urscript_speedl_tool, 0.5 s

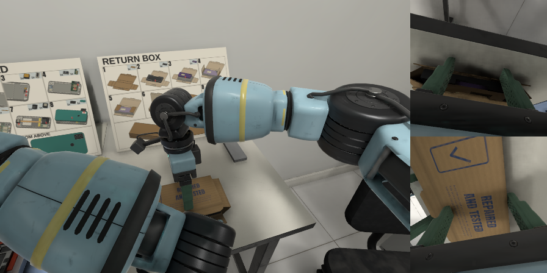R -51 397 304, 6 98 -20, -28 21 94, 83. L -36 424 201, -14 87 47, -96 -1 -28, 70. Base. Camera 439, 0 61 80, 100 0 0

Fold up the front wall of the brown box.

speedl(in_tool([0.001, -0.020, 0.004, -0.02, -0.01, 0.00]), a=5) # right
rq_move(77) # right
speedl(in_tool([-0.026, 0.000, 0.009, -0.01, -0.44, 0.00]), a=5) # left
rq_move(93) # left
set_base([0.000, 0.000, 0.000])
